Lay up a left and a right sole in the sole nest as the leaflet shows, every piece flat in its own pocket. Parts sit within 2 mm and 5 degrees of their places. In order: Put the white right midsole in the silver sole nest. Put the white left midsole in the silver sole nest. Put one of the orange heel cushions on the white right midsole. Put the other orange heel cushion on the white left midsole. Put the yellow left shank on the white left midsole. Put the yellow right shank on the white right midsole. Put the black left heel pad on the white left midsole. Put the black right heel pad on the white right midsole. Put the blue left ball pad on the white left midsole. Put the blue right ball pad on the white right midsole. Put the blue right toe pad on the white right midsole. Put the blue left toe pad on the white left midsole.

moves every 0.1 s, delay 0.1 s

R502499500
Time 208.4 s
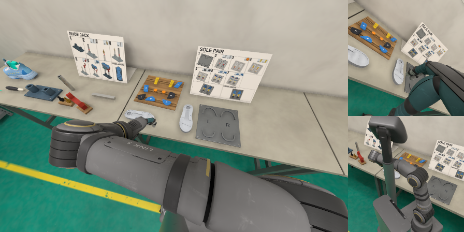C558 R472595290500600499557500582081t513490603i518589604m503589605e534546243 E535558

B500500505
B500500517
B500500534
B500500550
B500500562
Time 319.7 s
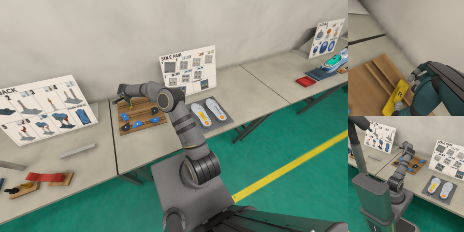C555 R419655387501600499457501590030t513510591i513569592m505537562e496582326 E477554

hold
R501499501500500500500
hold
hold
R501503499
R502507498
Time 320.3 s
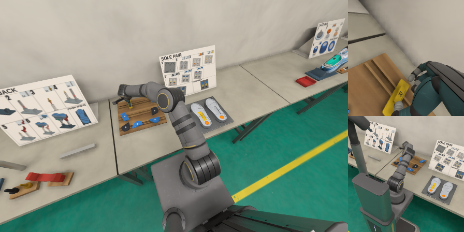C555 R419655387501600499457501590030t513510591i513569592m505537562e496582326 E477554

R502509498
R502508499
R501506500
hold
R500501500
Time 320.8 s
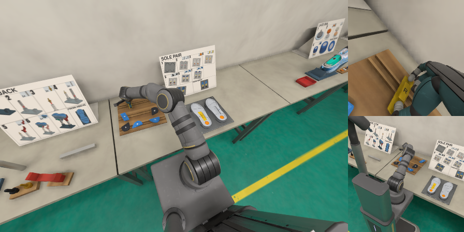C555 R420659387501600499457501590030t513510591i513569591m505537562e495582326 E477554

hold
Rt500505500i500495500
hold
Ri500495500
Rt501503500i501495500
Ri501495500
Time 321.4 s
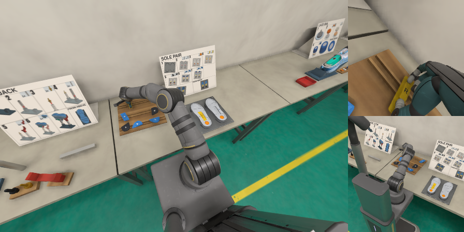C555 R420659387501600499457501590022t513515591i514563591m505537562e495582326 E477554

Rt501502500i501495500
Rt500498500i500499500
Rt499501499i500498499m500500499
Rt499503499i500497499m500500497
R501500500t500504499
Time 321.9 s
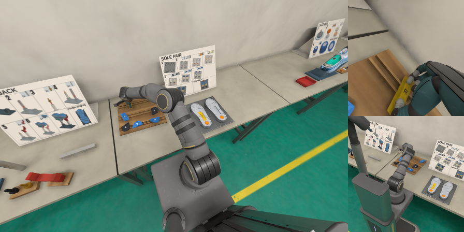C555 R420659387501600499457501590021t513515590i514560591m506537561e495582326 E477554

Rt501505499i501495499m500500497
Rm500500497
R501494500
R502484500t500504499m500500497
R511477498501500500500
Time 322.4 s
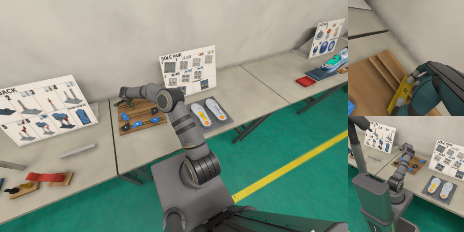C555 R420657387501600499457501590020t514517591i514560591m506537557e496581326 E477554

R525476496e522475494
R538481494m500500498
R545487493500501500500
R549492493
R551495493m500501499
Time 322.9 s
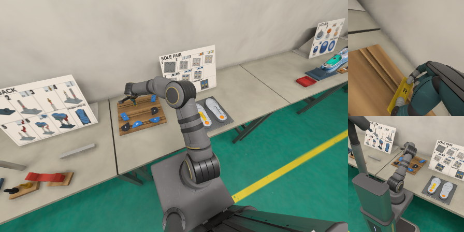C555 R435649384501600501457499590019t514517591i514561592m506537554e507568321 E477554

R552497494
R551498494499501500500
R551499495
R550500495e525484484
R550500495500501500500
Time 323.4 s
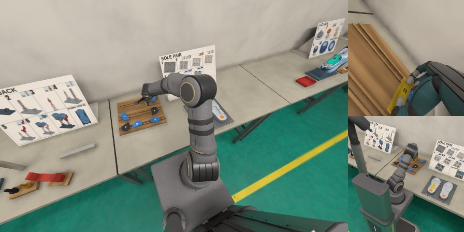C555 R457648382500600501458500591020t514517591i514560592m506538553e518558313 E477554

R551499495
R552498495500502499500
R552498495
R551499496
R550499496499501500500
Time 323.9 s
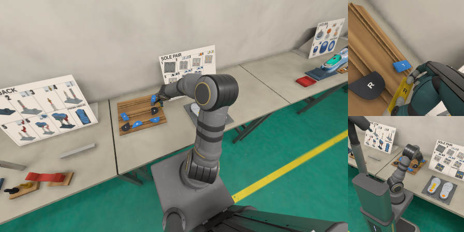C555 R480648379501600501460499592020t514517591i514560592m506538553e527553305 E477554

R550499497
R550498496499501500500
R550499497500501500500
R550499496500502500500
R551499496e540507485
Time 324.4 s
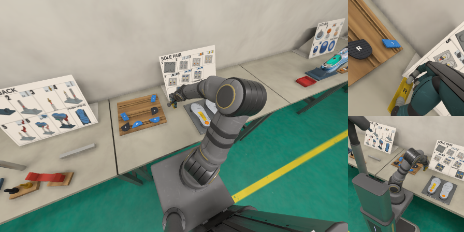C555 R501647377500600501461499592020t514517591i514560592m506538553e541552298 E477554

R551498496
R552498496499501500500
R551498496
R551499496500501500500
R551500497500501500500
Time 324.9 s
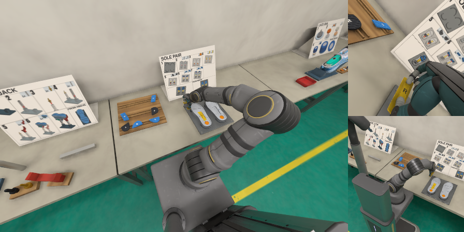C555 R524647375500600500463500593020t514517591i514560592m506538553e559558290 E477554

R552500497
R551501497
R551501496500501499500
R549501496
R550500496
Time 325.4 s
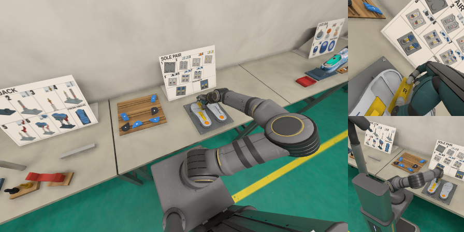C555 R546647373501600501464499593020t514517591i514560592m506538553e572568280 E477554

R550500495e522527481
R550503494
R549507493
R539513494
R524517497
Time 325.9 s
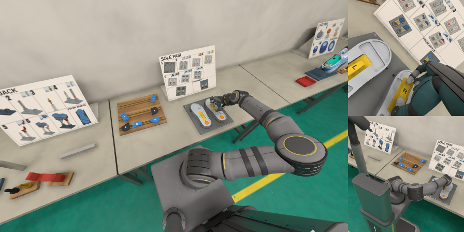C555 R568649371501600501464499593020t514517591i514560592m506538553e581580273 E477554

R509516499
hold
hold
R499500501
hold
hold
